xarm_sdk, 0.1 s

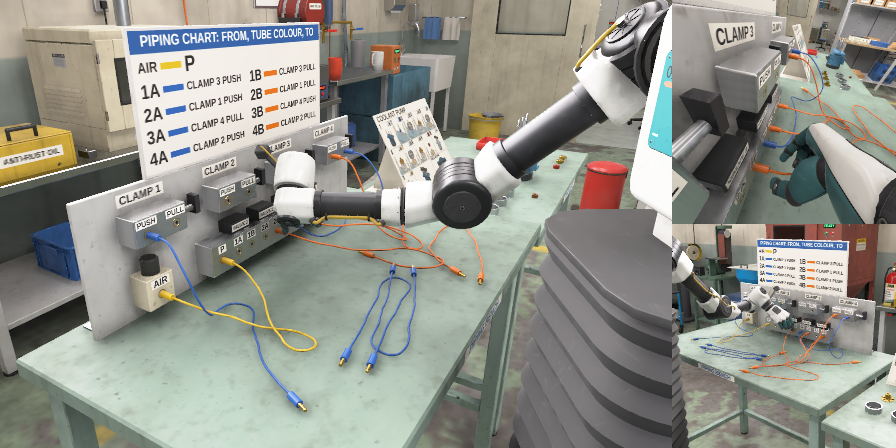R 542 -522 76, 37 -28 -89, -60 -80 0, 14, tips 15 27 125, 16 67 125, 6 44 74, -10 40 66, -21 39 59. Base. Camera 442 558 528, 0 -92 -38, -100 0 1
arm.set_servo_cartesian([541.6, -521.9, 76.4, -179.8, -27.7, -37.0])
arm.set_gripper_position(123)
arm.move_thumb(15.4, 26.5, 124.6)
arm.move_index(15.5, 67.2, 125.4)
arm.move_middle(6.3, 43.6, 74.3)
arm.move_ring(-9.8, 40.0, 65.8)
arm.move_little(-21.1, 39.1, 59.4)
base.move(0.0, 0.0, 0.0)

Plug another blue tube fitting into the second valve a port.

arm.set_servo_cartesian([525.6, -513.0, 96.3, -179.8, -27.6, -37.0])
arm.set_gripper_position(120)
arm.move_thumb(15.3, 26.3, 124.9)
arm.move_index(15.4, 66.8, 125.3)
arm.move_middle(6.3, 43.8, 74.4)
arm.move_ring(-9.8, 39.9, 65.7)
arm.move_little(-20.8, 39.0, 59.4)
